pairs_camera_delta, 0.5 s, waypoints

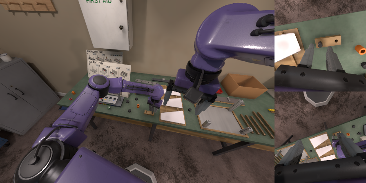R 152 46 320, 0 69 72, -92 -28 27, 94. L 125 143 726, 0 70 72, -85 -37 36, 34. Base. Head 23 46. Camera 683, 0 -69 -72

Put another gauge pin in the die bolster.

R: position x=+0 y=+0 z=+0 | L: position x=+0 y=+22 z=+22
